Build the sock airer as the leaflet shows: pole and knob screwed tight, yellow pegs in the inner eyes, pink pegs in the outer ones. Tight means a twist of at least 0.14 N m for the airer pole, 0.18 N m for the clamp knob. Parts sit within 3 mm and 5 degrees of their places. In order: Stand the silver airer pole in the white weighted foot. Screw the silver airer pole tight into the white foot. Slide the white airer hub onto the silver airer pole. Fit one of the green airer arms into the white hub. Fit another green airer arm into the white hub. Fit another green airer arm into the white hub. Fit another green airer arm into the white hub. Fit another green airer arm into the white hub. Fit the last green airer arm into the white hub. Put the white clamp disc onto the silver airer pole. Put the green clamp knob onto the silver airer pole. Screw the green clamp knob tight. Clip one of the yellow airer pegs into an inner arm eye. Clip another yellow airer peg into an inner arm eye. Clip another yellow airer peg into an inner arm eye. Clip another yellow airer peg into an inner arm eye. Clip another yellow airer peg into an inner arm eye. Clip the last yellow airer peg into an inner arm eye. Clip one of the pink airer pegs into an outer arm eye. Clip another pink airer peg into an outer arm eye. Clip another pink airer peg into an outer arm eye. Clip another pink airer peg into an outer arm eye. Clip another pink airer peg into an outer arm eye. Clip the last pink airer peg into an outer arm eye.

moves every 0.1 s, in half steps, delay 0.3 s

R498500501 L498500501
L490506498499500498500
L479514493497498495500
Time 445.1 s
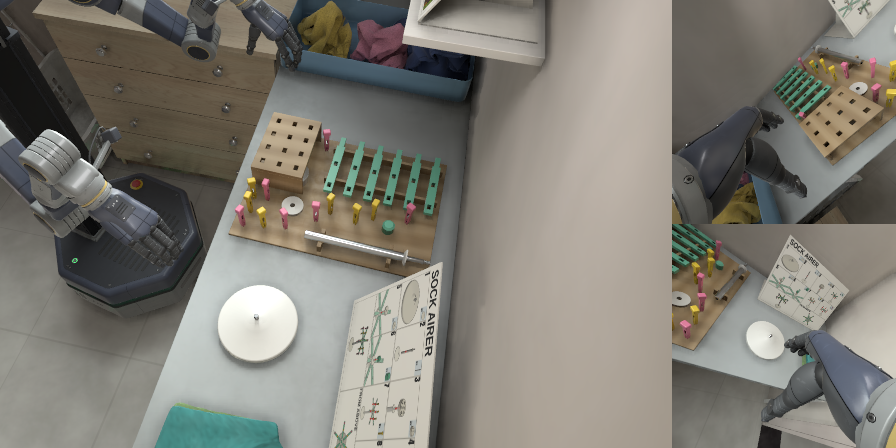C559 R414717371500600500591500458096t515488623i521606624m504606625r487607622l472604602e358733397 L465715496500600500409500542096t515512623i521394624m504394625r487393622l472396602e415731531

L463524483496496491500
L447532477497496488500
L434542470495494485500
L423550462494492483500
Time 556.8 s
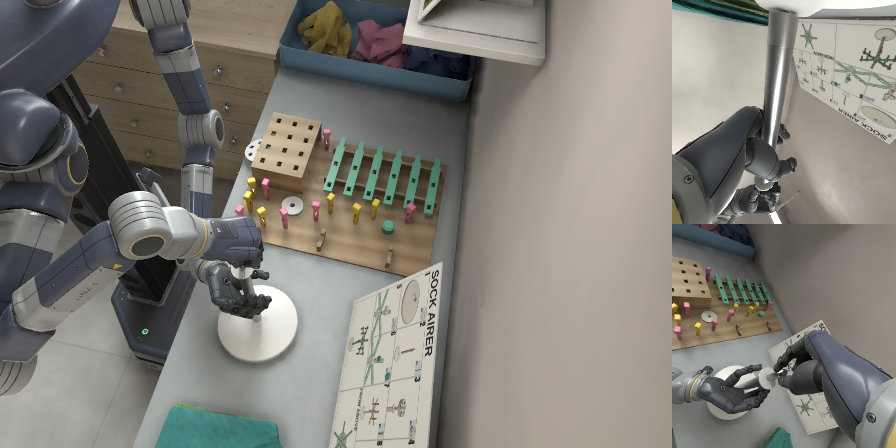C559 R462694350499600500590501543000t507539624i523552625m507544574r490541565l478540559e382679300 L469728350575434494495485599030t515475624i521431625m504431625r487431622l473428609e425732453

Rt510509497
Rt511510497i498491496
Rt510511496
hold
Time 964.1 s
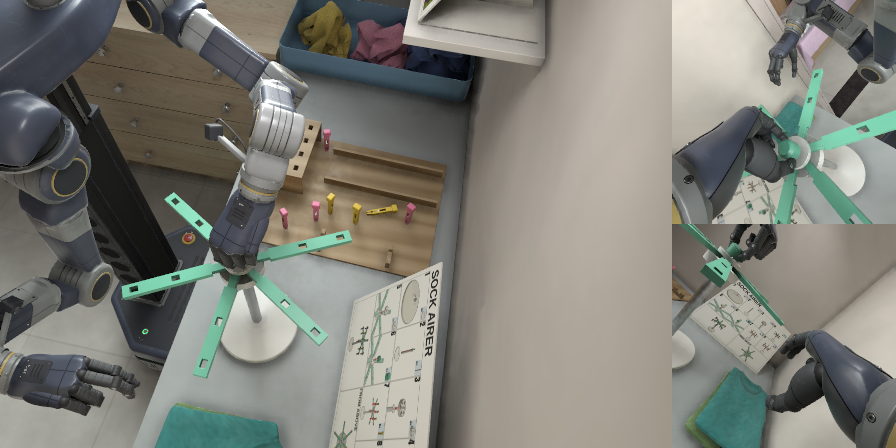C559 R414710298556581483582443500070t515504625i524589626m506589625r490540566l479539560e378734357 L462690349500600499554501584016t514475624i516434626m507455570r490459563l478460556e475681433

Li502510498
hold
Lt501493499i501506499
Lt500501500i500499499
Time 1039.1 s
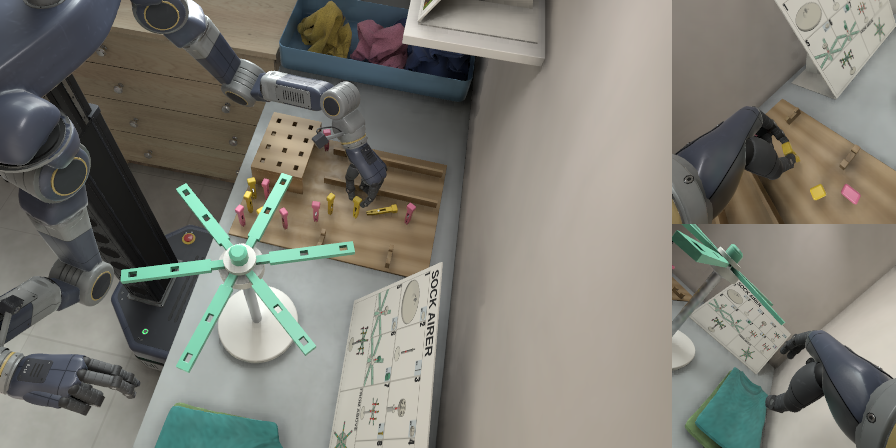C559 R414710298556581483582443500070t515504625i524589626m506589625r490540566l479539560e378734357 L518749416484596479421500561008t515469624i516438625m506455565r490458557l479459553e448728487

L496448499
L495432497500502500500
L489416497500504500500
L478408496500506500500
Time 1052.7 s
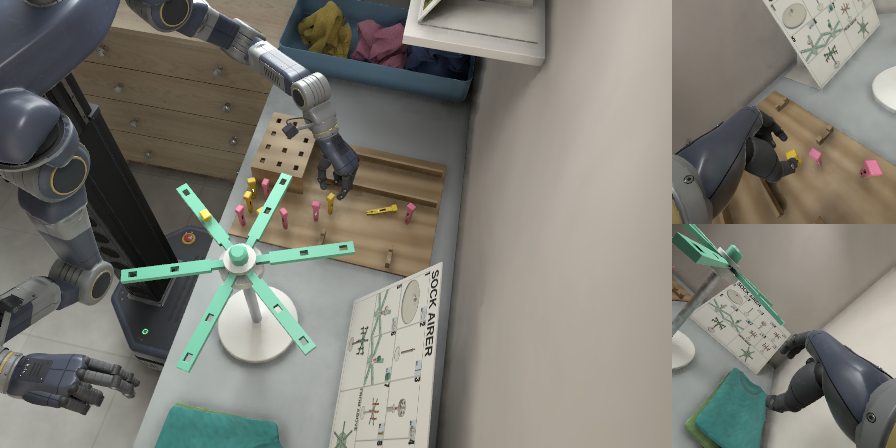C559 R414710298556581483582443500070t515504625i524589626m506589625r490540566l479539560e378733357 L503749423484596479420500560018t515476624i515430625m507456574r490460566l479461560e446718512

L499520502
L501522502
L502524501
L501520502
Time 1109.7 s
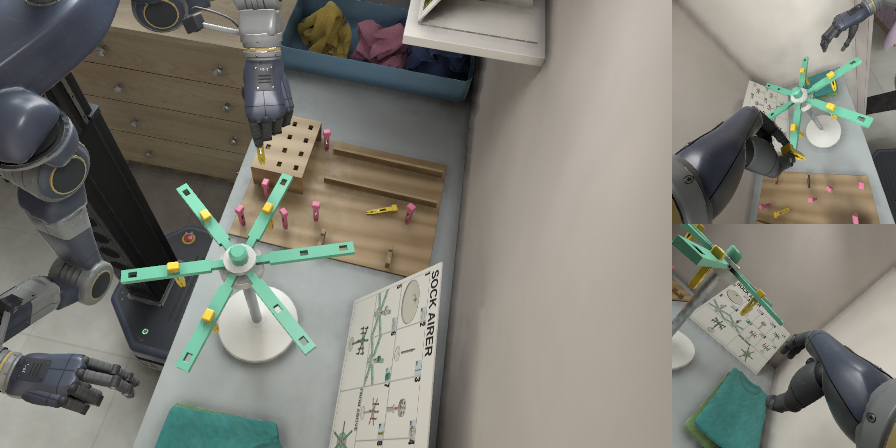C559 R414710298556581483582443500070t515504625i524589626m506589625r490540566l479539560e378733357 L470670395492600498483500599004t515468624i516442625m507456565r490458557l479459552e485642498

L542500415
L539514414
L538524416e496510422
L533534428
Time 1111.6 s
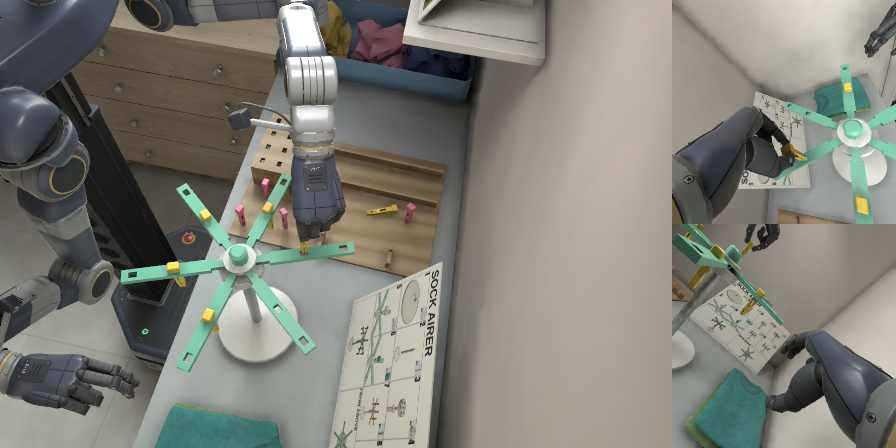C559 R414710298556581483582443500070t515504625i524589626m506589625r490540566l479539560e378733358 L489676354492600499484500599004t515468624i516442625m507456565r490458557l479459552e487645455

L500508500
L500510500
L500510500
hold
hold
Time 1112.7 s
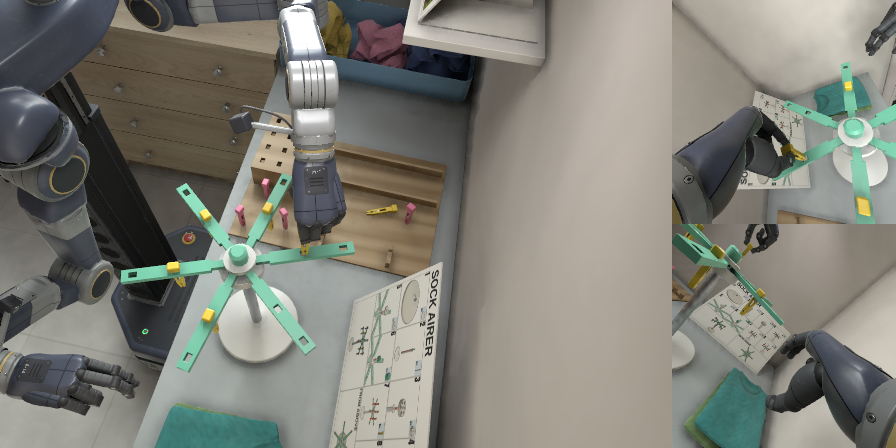C559 R414710298556581483582443500070t515504625i524589626m506589625r490540566l479539560e378733358 L489678353492600499484500599004t515468624i516442625m507456565r490458557l479459552e487646455

L498508501
L498510501
L498512501
L499512502
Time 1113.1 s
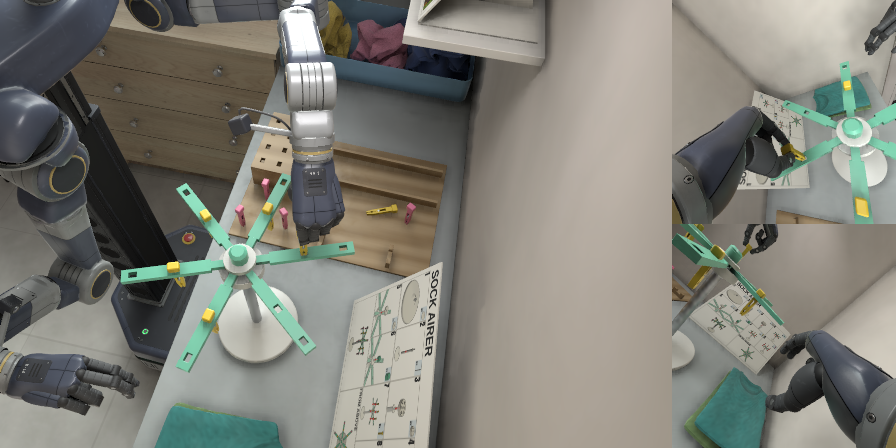C559 R414710298556581483582443500070t515504625i524589626m506589625r490540566l479539560e379732358 L489679353492600499484500599004t515468624i516442625m507456565r490458557l479459552e487646455

L499512502
L499514502
L497514505
L499514504
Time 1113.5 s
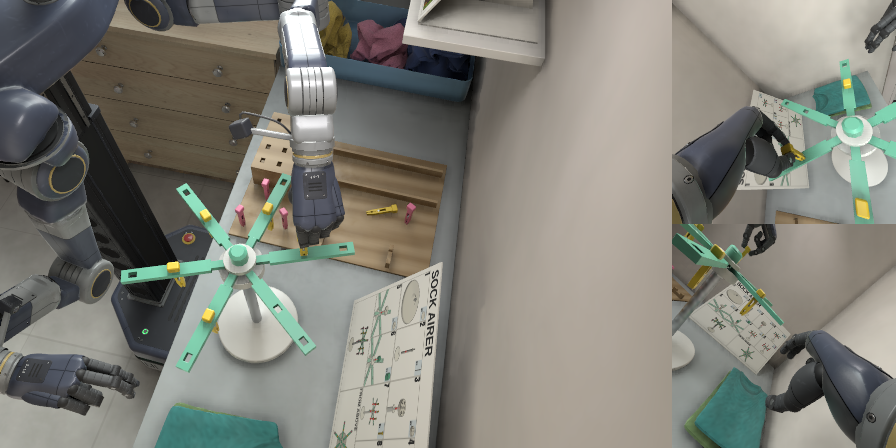C559 R414710298556581483582443500070t515504625i524589626m506589625r490540566l479539560e379732358 L489681353492600499484500599004t515468624i516442625m507456565r490458557l479459552e487647456

L499514502
L498514501
L498512501
L496512501
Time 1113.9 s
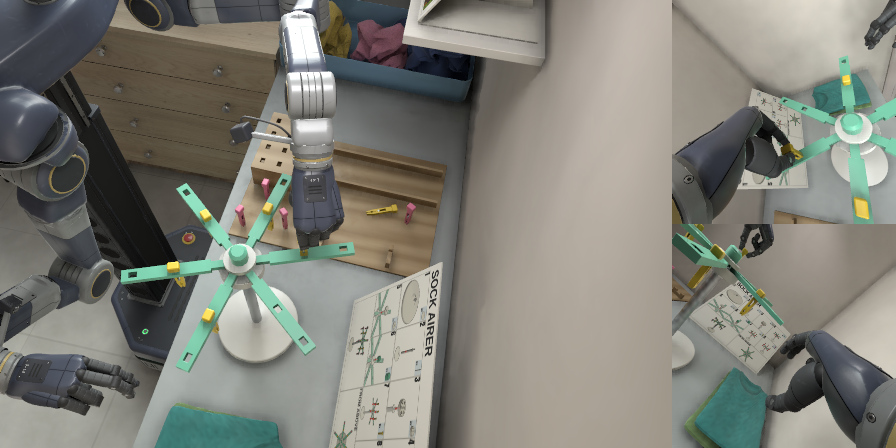C559 R414710298556581483582443500070t515504625i524589626m506589625r490540566l479539560e379732358 L489683354492600499484500599004t515468624i516442625m507456565r490458557l479459552e488649456

L497514503
L499514502
L499512502
L499512502
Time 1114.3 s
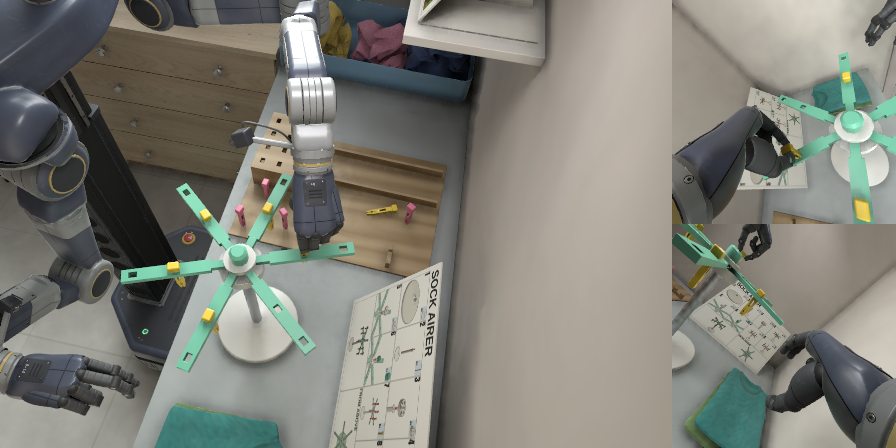C559 R414710298556581483582443500070t515504625i524589626m506589625r490540566l479539560e379732358 L489686353492600499484500599004t515468624i516442625m507456565r490458557l479459552e488650456

L499514502
L499514502
L499512502e501500502
L499512502
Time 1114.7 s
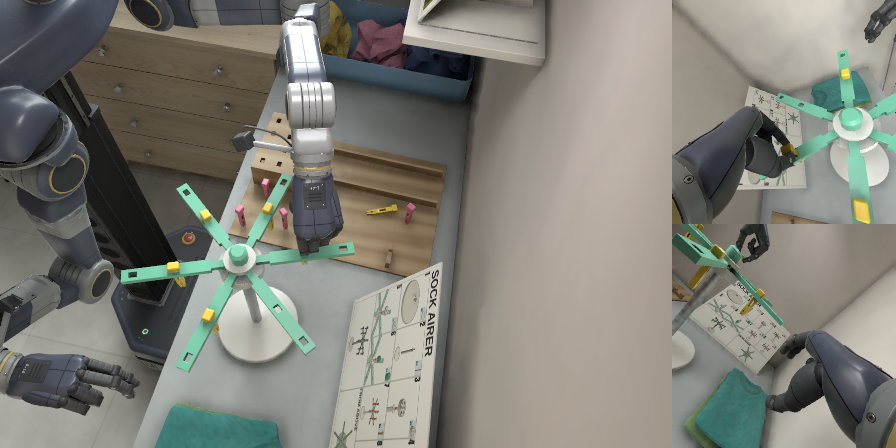C559 R414710298556581483582443500070t515504625i524589626m506589625r490540566l479539560e379732358 L489688353492600499484500599004t515468624i516442625m507456565r490458557l479459552e488651457

L499512502
L499514502
L499514502
L499514502
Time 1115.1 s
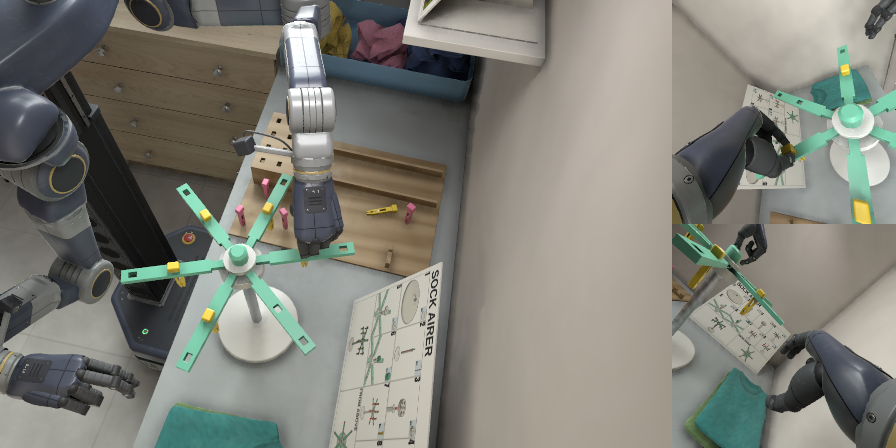C559 R414710298556581483582443500070t515504625i524589626m506589625r490540566l479539560e379732358 L489691354492600499484500599004t515468624i516442625m507456565r490458557l479459552e488652457

L497512503
L497508503
L499506502
L499506502
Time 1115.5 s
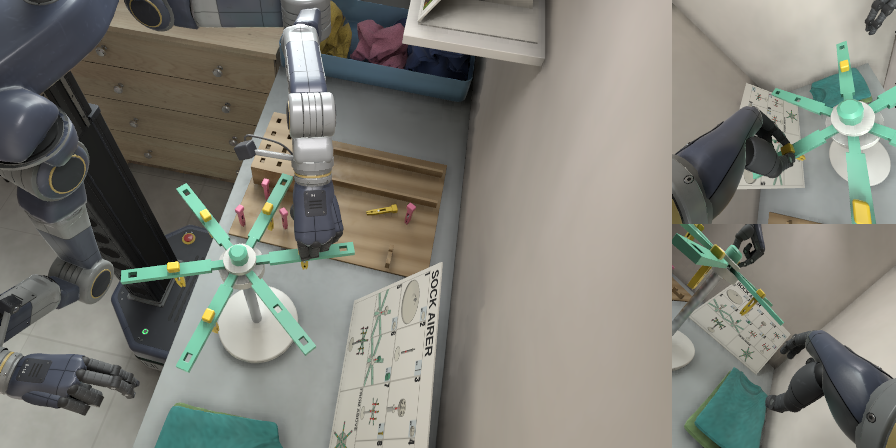C559 R414710298556581483582443500070t515504625i524589626m506589625r490540566l479539560e379732358 L489693354492600499484500599004t515468624i516442625m507456565r490458557l479459552e488654457

L499506502
L499506502
hold
L498500501
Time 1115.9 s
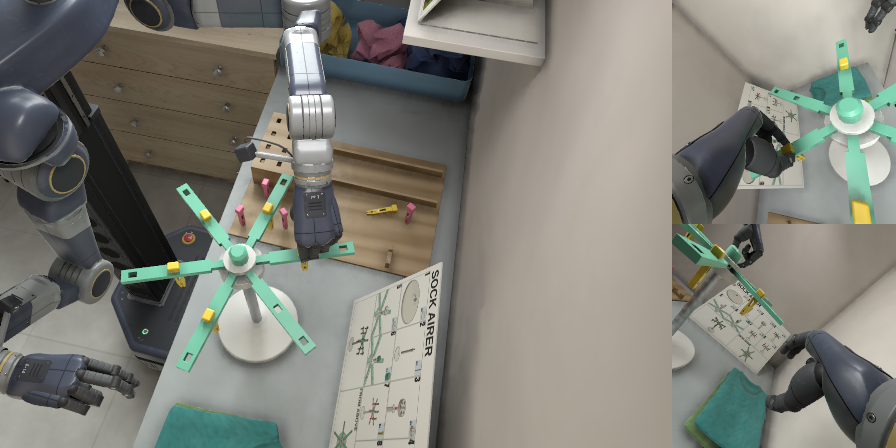C559 R414710298556581483582443500070t515504625i524589626m506589625r490540566l479539560e379732358 L489695354492600499484500599004t515468624i516442625m507456565r490458557l479459552e488654457

hold
hold
L499502502
hold
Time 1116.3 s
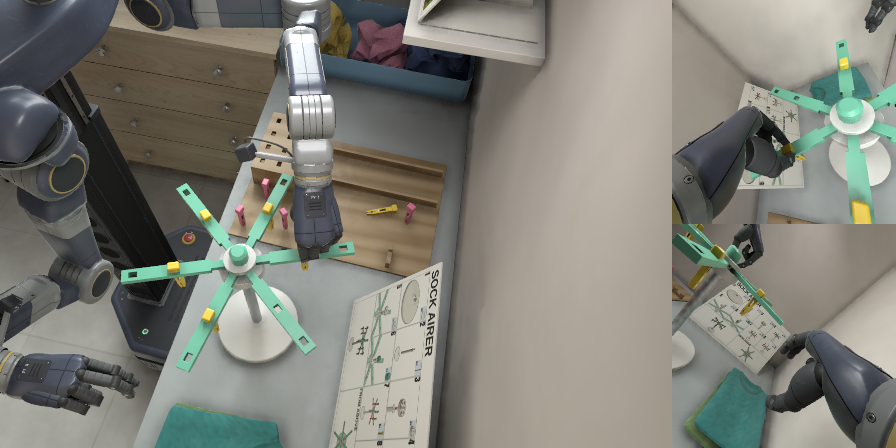C559 R414710298556581483582443500070t515504625i524589626m506589625r490540566l479539560e379732358 L489695354492600499484500599004t515468624i516442625m507456565r490458557l479459552e488654457

hold
Lt501496499i501504499
Lt500499500i500501500
Lt500501500i500499500
Lt500503500i500497500
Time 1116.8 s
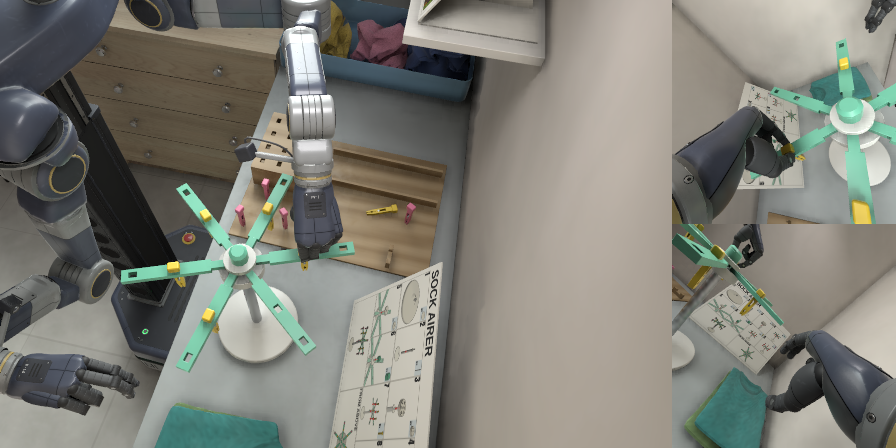C559 R414710298556581483582443500070t515504625i524589626m506589625r490540566l479539560e379732358 L489695354492600499484500599004t515468624i516442625m507456565r490458557l479459552e488654457

Lt500504500i500496500
Lt500506500i499492500m500500502r500501502l500501502
Lt500503500i499494500m500501505r500501505l500501504
Lm500500506r500501506l500501505
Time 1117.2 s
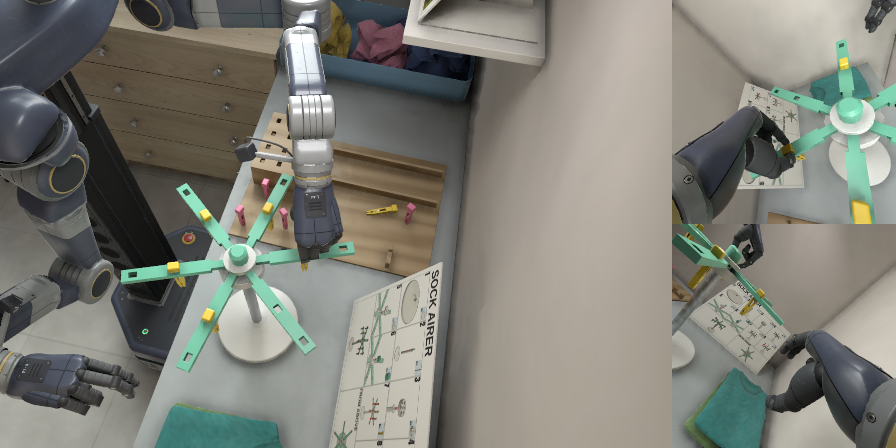C559 R414710298556581483582443500070t515504625i524589626m506589625r490540566l479539560e379732358 L489695354492600499484500599007t515470624i516440626m507456565r490458557l479459552e488654457

Lm500500506r500501506l500501505
hold
hold
Lm500500502l500500501
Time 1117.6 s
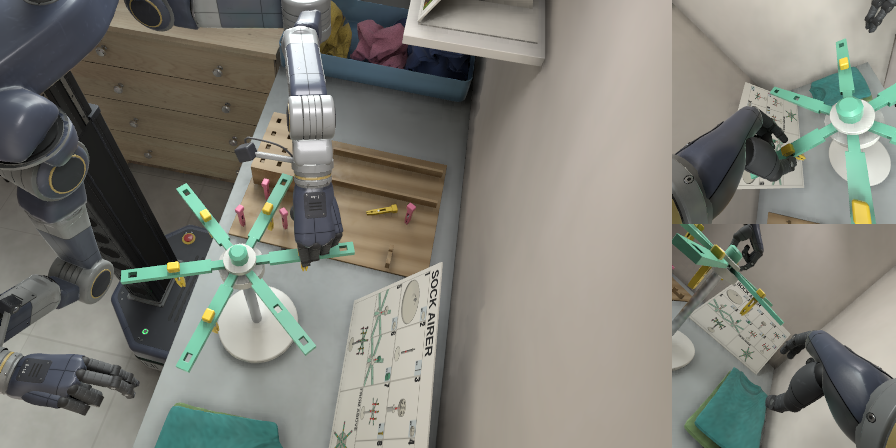C559 R414710298556581483582443500070t515504625i524589626m506589625r490540566l479539560e379732358 L489695354492600499484500599014t515474624i515433626m507457570r490460563l479460556e488654457

Lr500500501
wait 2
L498488507
L498472515
L498460530
L499458548
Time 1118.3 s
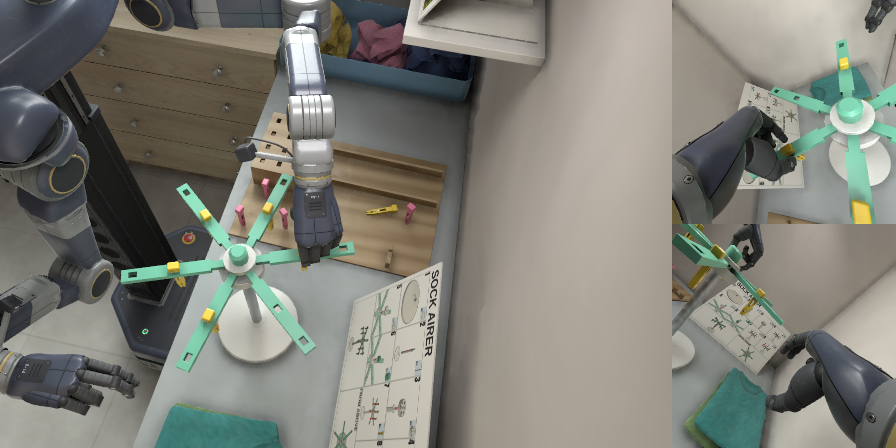C559 R414710298556581483582443500070t515504625i524589626m506589625r490540566l479539560e379732358 L489695354492600499484500599014t515474624i515433626m507457574r490460566l479461559e488654457

R499500502 L504464572e507482567
L505478590
L506496600499500498500
L509510604501500496500e497508597
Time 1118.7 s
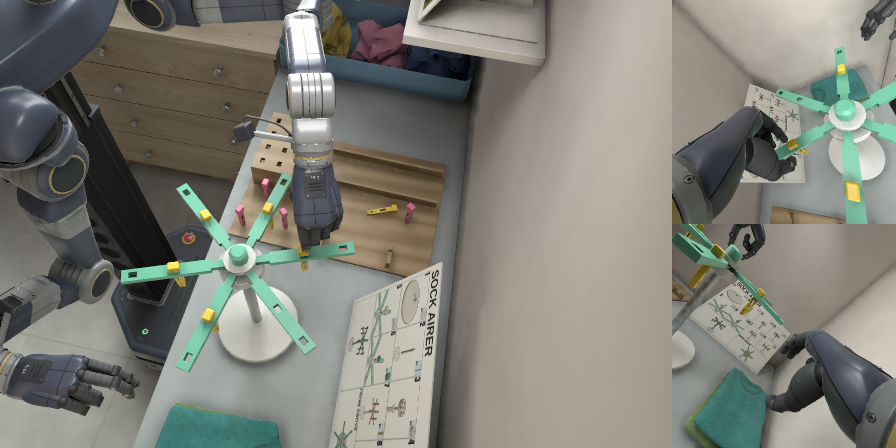C559 R414710298556581483582443500070t515504625i524589626m506589625r490540566l479539560e379732358 L489687360492600499484500599014t515474624i515433626m507457574r490460566l479461559e489651463

L515522600502500493500
L517528595502500493500e485516590
L522532589504500491500
L523536587503500489500
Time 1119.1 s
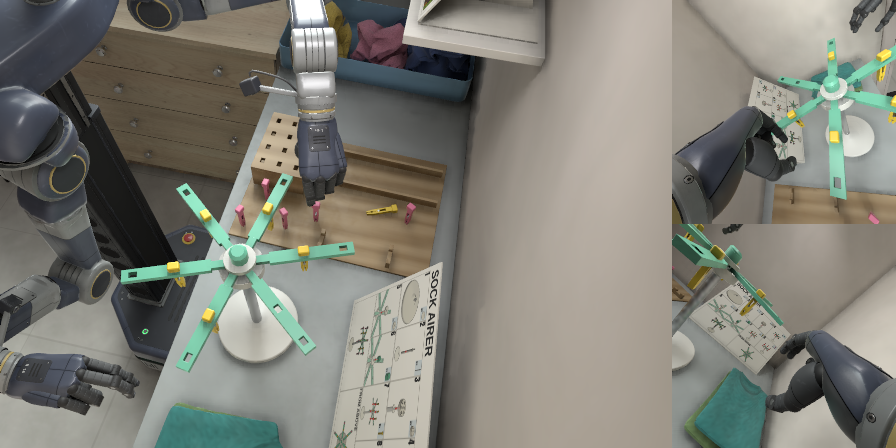C559 R414710298556581483582443500070t515504625i524589626m506589625r490540566l479539560e378732358 L491684381495600498484501599014t515474624i515433626m507457574r490460566l479461559e490651483

L525546580503500489500e473528572
L527558571503500489500
L531570558503500489500e473534552
L537580548503500489500
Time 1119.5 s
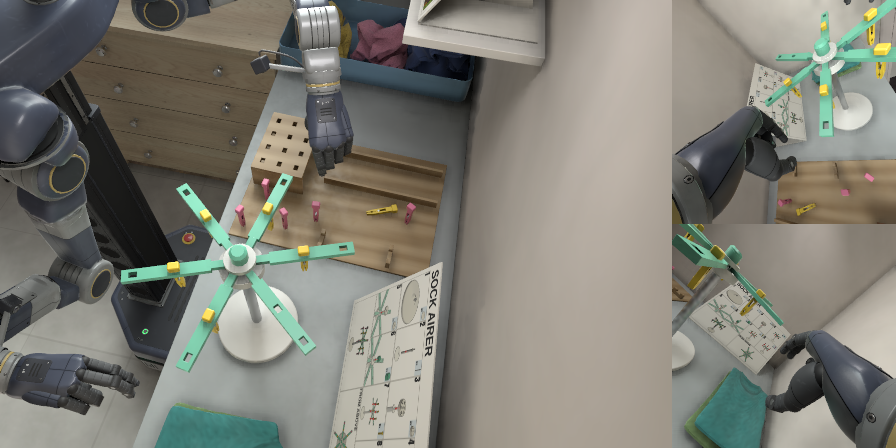C559 R414710298556581483582443500070t515504625i524589626m506589625r490540566l479539560e379732358 L496691401502600500484501599014t515474624i515433626m507457574r490460566l479461559e485656502

L538584537503500489500
L538588531501500489500e483542520
L543588525502500491500
L548584521502500493500
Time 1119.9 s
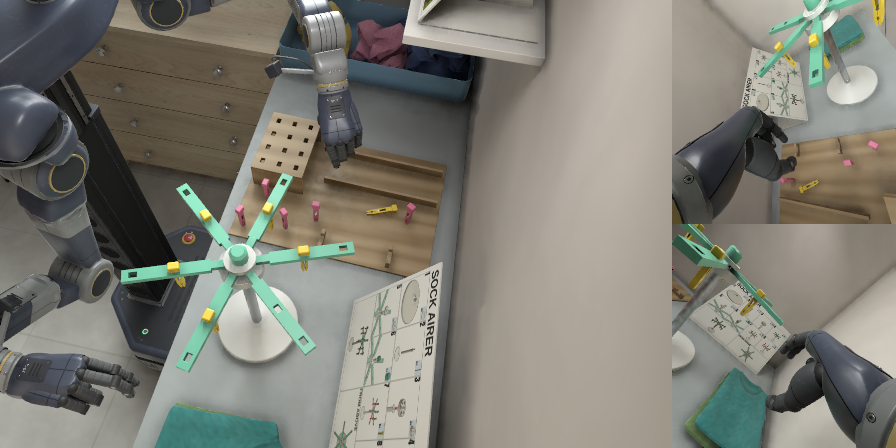C559 R414710298556581483582443500070t515504625i524589626m506589625r490540566l479539560e379732358 L504705414510599502483500599014t515474624i515433626m507457574r490460566l479461559e479664514

L551582517500500494500
L553582516e493540492
L553582516
L552582514
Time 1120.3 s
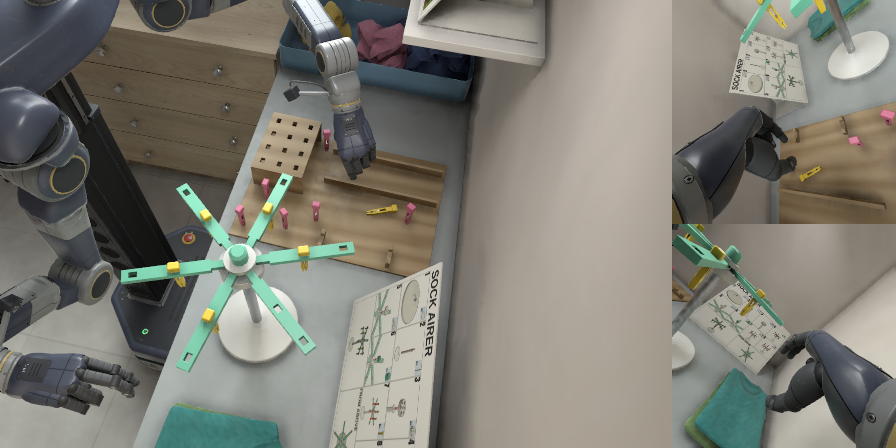C559 R414710298556581483582443500070t515504625i524589626m506589625r490540566l479539560e378733357 L514724420517599503484500599014t515474624i515433626m507457574r490460566l479461559e476674517

L547586511e499542475
L542588507
L535582504
L526570503
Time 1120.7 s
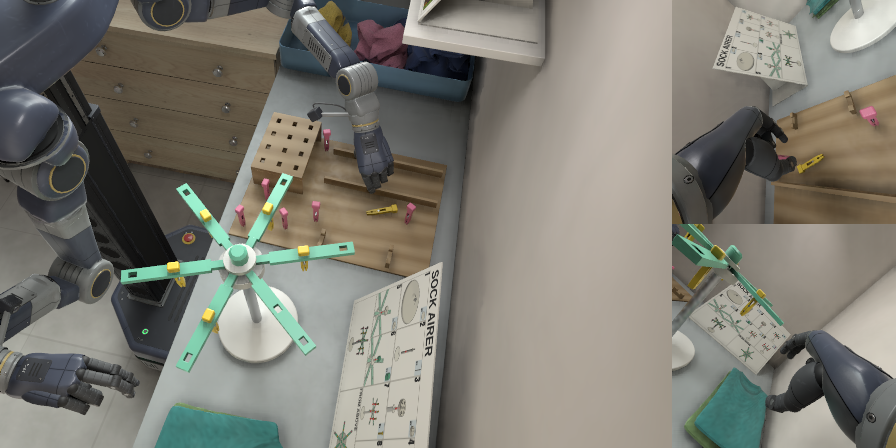C559 R414710298556581483582443500070t515504625i524589626m506589625r490540566l479539560e379732358 L526742423518598503484500599014t515474624i515433626m507457574r490460566l479461559e475684513

L520554503
L511538503e500512485
L505520503
hold
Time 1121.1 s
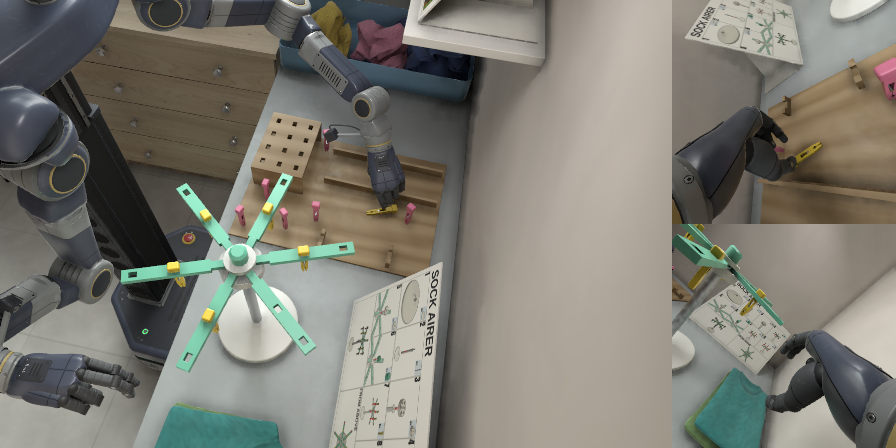C559 R414710298556581483582443500070t515504625i524589626m506589625r490540566l479539560e379732358 L534759424518598503484500599014t515474624i515433626m507457574r490460566l479461559e475693506

L498502501
hold
hold
hold
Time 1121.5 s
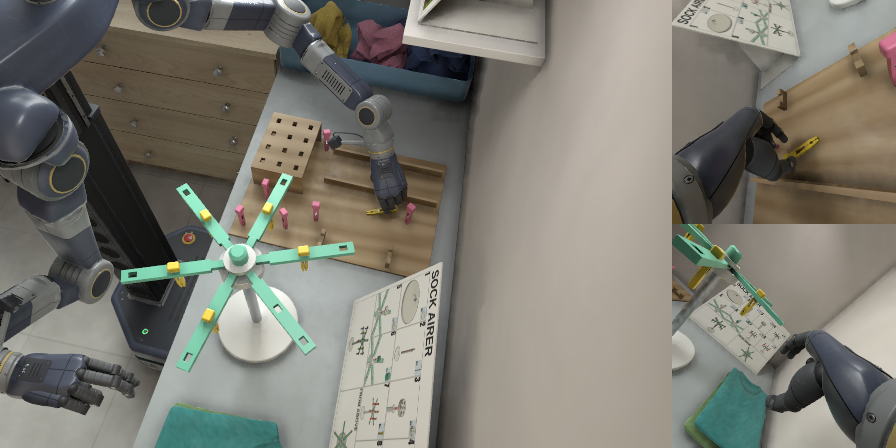C559 R414710298556581483582443500070t515504625i524589626m506589625r490540566l479539560e379732358 L536764424518598503484500599014t515474624i515433626m507457574r490460566l479461559e475695504

L498504501
L498510501
L498514501502500499500
L498514501
L498514501
L498512501
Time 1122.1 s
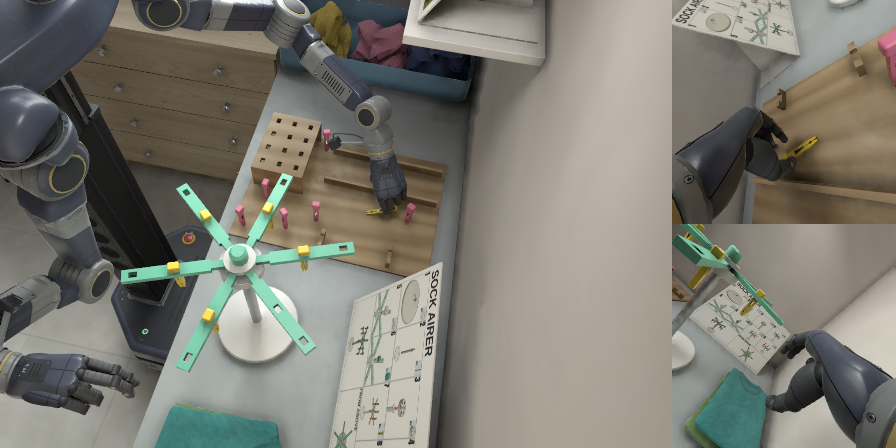C559 R414710298556581483582443500070t515504625i524589626m506589625r490540566l479539560e379732358 L536765424518598503483500599014t515474624i515433626m507457574r490460566l479461559e475695504

L498512501
L498514501
L498514501
L498512501
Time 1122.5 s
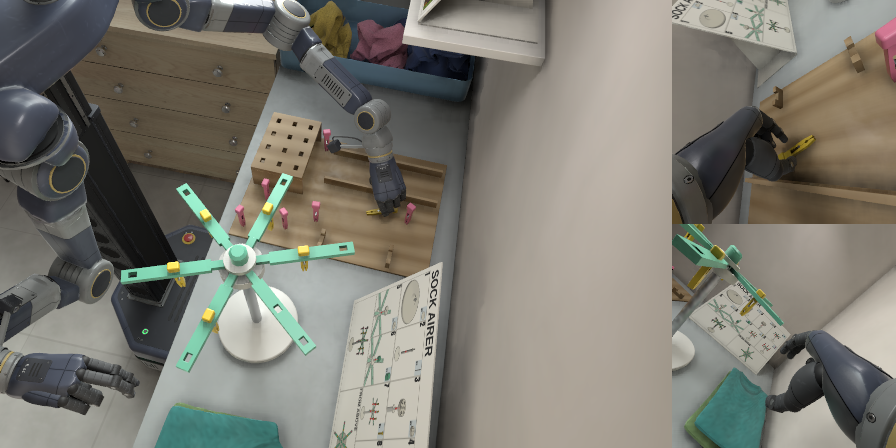C559 R414710298556581483582443500070t515504625i524589626m506589625r490540566l479539560e379732358 L536768424518598504484499599014t515474624i515433626m507457574r490460566l479461559e474696503

L498512501
L498512501
L498510501
L498508501
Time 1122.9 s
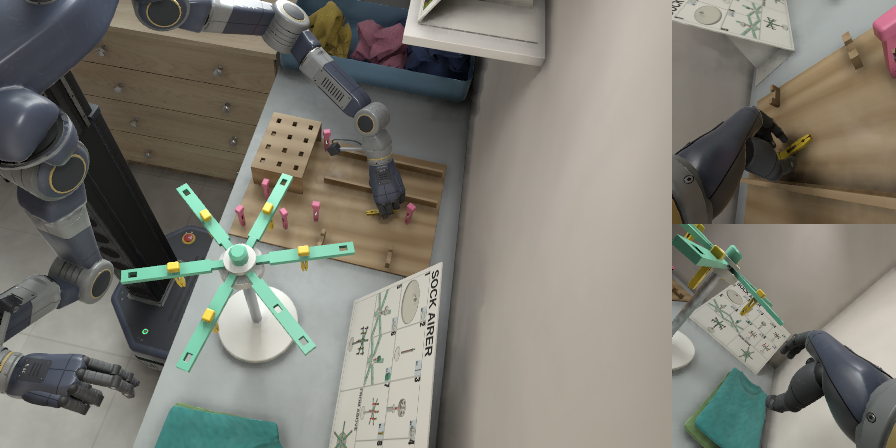C559 R414710298556581483582443500070t515504625i524589626m506589625r490540566l479539560e379732358 L536770424518598504484500599014t515474624i515433626m507457574r490460566l479461559e474698502

L498508501
L498508501
L498500501
Li500499500
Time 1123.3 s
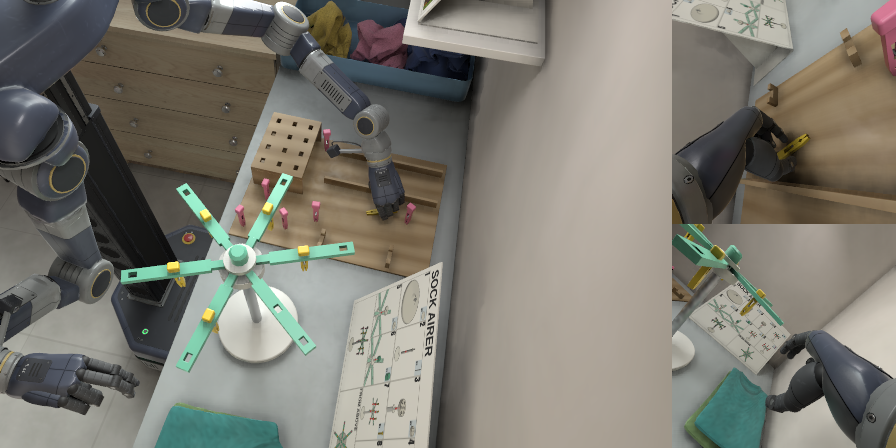C559 R414710298556581483582443500070t515504625i524589626m506589625r490540566l479539560e379732358 L535772424519598503484500599014t515474624i515433626m507457574r490460566l479461559e474699502

hold
hold
hold
hold
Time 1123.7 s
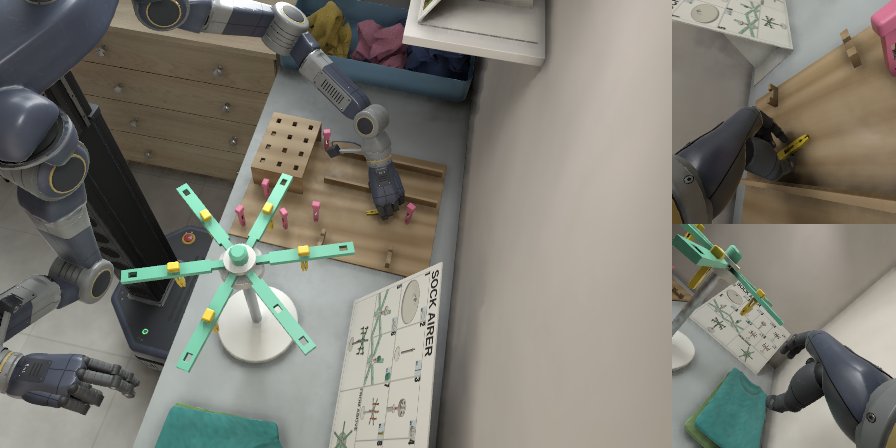C559 R414710298556581483582443500070t515504625i524589626m506589625r490540566l479539560e379732358 L535771424518598504484500599014t515474624i515432625m507457574r490460566l479461559e474699502

hold
R498502501 L500504500
hold
L498506501
hold
L498506501
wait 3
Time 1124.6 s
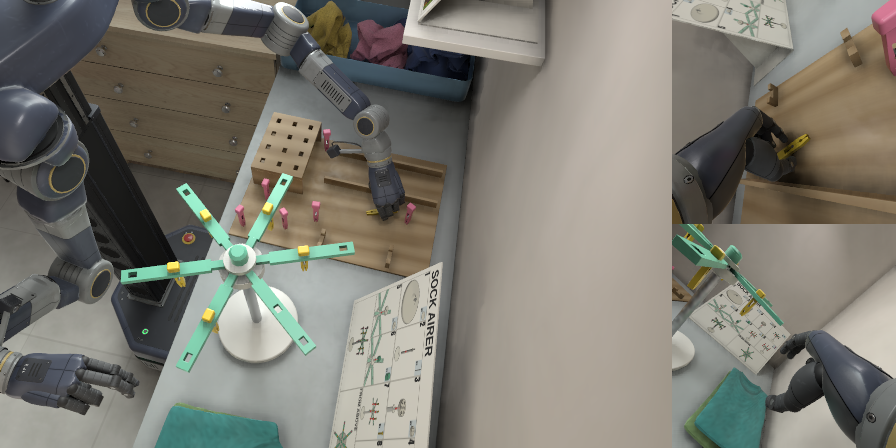C559 R414710298556581483582443500070t515504625i524589626m506589625r490540566l479539560e379732358 L536772424519598503483500599014t515474624i515433625m507457574r490460566l479461559e474699502

hold
Lt500495500i501505500
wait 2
L497504503t500496500i501506500
Lt500496500
Lt500496500i501506500
Lt500496500i501507500
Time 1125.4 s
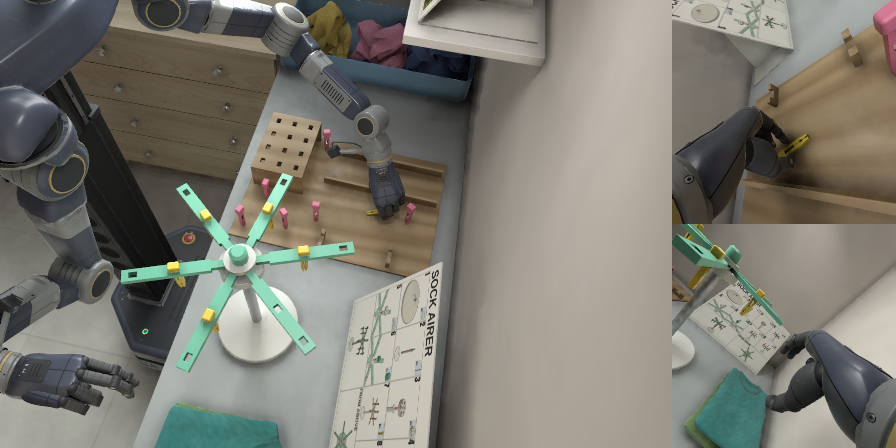C559 R414710298556581483582443500070t515504625i524589626m506589625r490540566l479539560e379732358 L536772424519598503483500599008t515469624i515436626m507457574r490460566l479461559e474699501

Lt500496500i501507499
Lt500498499i500505498
Lt500493497i501509496m500500497r500499498l500500498
Li501508497r501500497
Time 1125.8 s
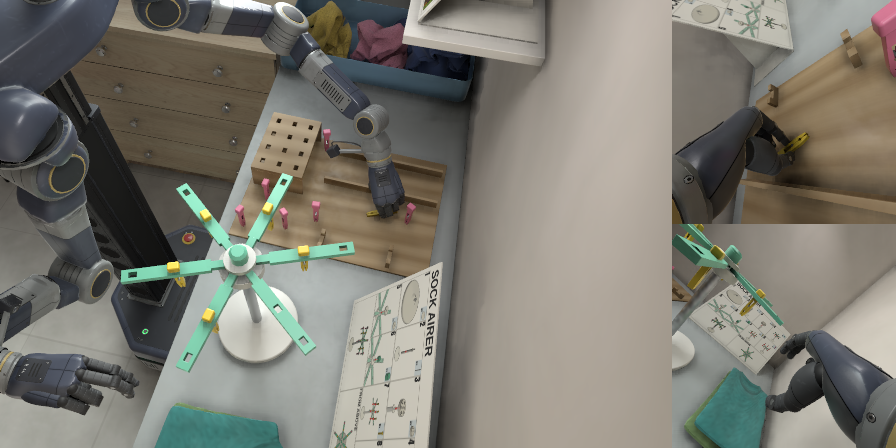C559 R414710298556581483582443500070t515504625i524589626m506589625r490540566l479539560e379732358 L535771424519598503484500599002t515466625i516440627m507457574r490460566l479461559e474699502

Lt501491498i501508498m500500497l501500497
Lt501492498m500500497r500500497
Lm500500497r500500497l501499498
Lm500500497r500500497l500500498
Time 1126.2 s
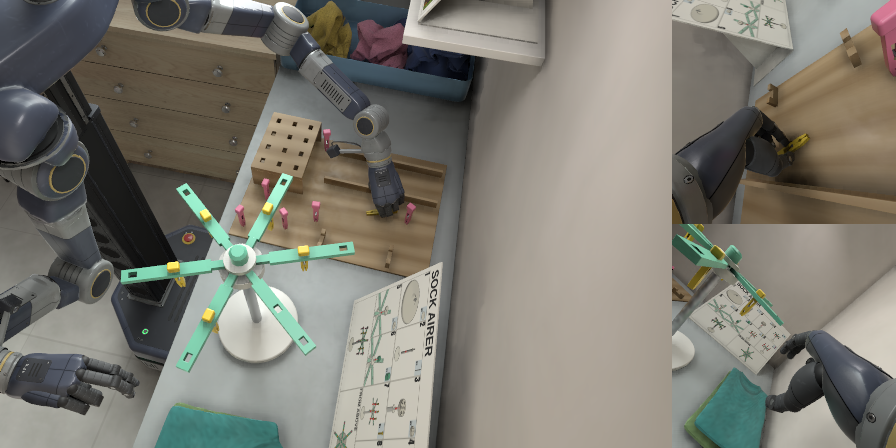C559 R414710298556581483582443500070t515504625i524589626m506589625r490540566l479539560e379732358 L535772424519598503484500599002t515466624i516442625m507456572r490460564l479461557e474699502

hold
Lm500500497r500499497l500500498
hold
L500502500
L500500500m500499498r499499499l500499499
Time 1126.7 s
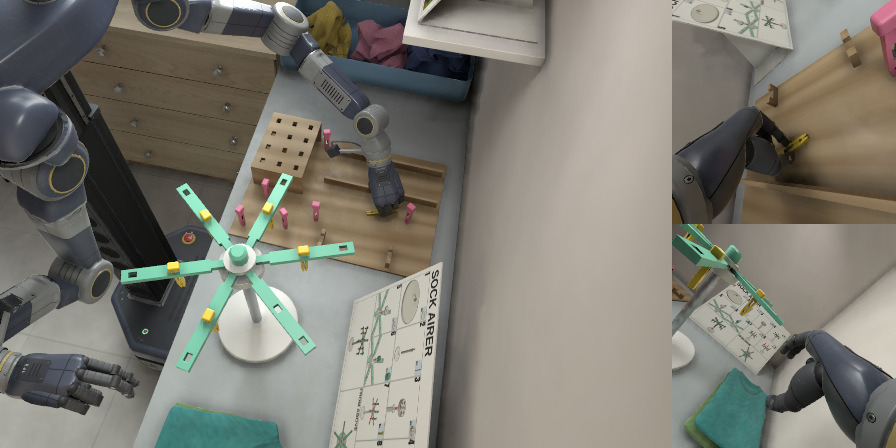C559 R414710298556581483582443500070t515504625i524589626m506589625r490540566l479539560e379732358 L535771424519598503484500599001t515465624i516442626m507456568r490460560l479461554e473699502

L500498500t501493498i501507498
L498492501t501495499i501505499
L498488501m500501501r500500501l500500501
L499486502i501505498m500501502r500500502l500500502
L499484502m500501503
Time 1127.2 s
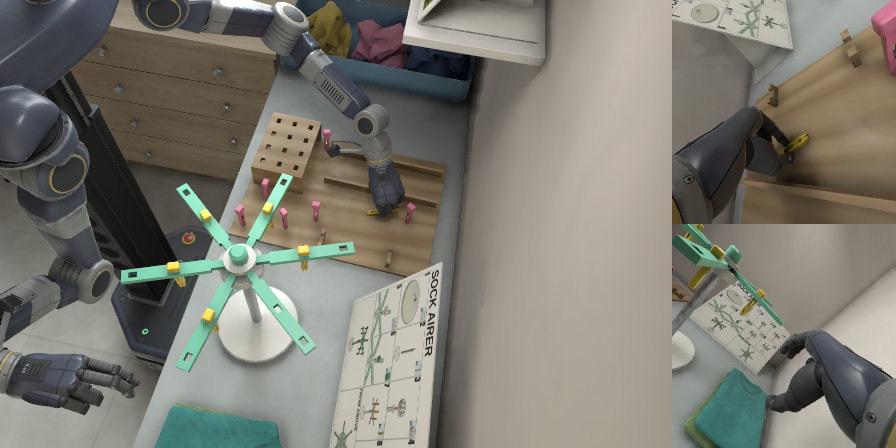C559 R414710298556581483582443500070t515504625i524589626m506589625r490540566l479539560e379732358 L535771424518598504484499599002t515465624i516442626m507455565r490458558l479459552e474698502

L500484500
L500486500
L498492501
hold
